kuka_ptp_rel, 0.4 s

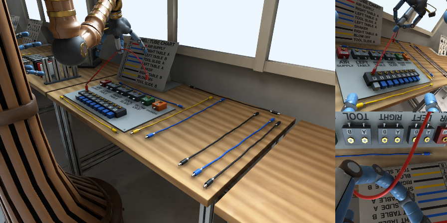R joints -38 -3 4 123 2 -105 -13, 458 27 245, 19 16 -97, 64 73 24, 0, tips 0 -7 163, 121 0 174, 1 7 163, -121 0 175. L joints 13 -56 33 98 126 -90 33, 122 298 244, 84 -55 2, -19 -26 95, 195, tips 0 110 179, 110 0 179, 0 -109 179, -109 0 179. Torso joints 623. Camera -220 -1006 505, 63 64 -44, 72 -70 0

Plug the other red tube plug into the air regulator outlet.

R: PTP_REL {A1 0.81, A2 -1.74, A3 0.38, A4 1.08, A5 -0.16, A6 -0.26, A7 3.11}
